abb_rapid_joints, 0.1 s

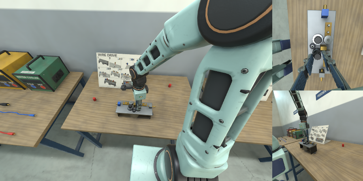R joints -3 16 27 130 -12 37 -69, 344 163 134, 0 -1 -100, 95 30 -1, 32. Torso joints 380. Base. Camera -3 143 692, 64 6 -76, 10 -100 0
MoveAbsJ [-2.8,15.6,27.2,129.6,-12.1,37.4,-68.7], vmax, fine, tool0;
g_MoveTo 32.4;
Set_torso [379.9];
Set_base [0.0,0.0,0.0];

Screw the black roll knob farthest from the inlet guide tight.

MoveAbsJ [-2.8,15.6,27.2,129.6,-12.1,37.4,-68.4], vmax, fine, tool0;
g_MoveTo 20.4;
Set_base [-0.1,0.1,0.0];
